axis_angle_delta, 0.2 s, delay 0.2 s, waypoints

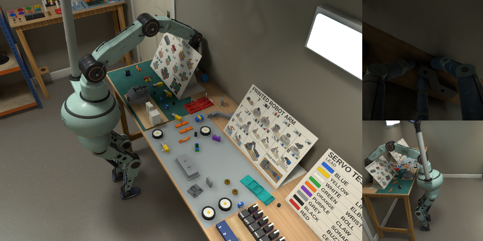R 620 36 866, -3 0 -100, 4 100 0, 32, tips 0 -24 147, 21 12 147, -21 12 147. Base. Camera -236 -1371 2008, 34 63 -70, 88 -48 -1

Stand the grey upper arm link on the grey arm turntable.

position: 0.0 0.0 0.0; gripper: 0.3; thumb: 0.0 1.0 0.0; index: -0.9 -0.6 0.0; middle: 0.9 -0.5 0.0
base: 0.0 0.0 0.0
